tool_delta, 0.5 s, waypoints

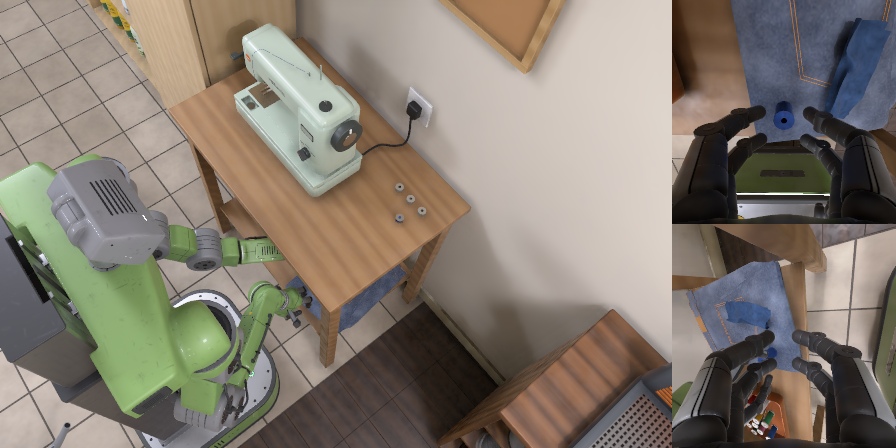R -56 1696 560, 36 91 23, -77 42 -48, 18, tips 18 -17 147, 18 17 146, -18 17 147, -18 -17 147. L -27 1739 668, 0 100 0, 61 0 -79, 41, tips 18 28 147, 18 -28 147, -18 -28 147, -18 28 147. Camera 1831, 3 89 45, 100 -3 0

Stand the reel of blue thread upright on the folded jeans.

R500500500500500500500t500500500i500501501 L458442455500499500499t500500500i500500500m500500500r500501500
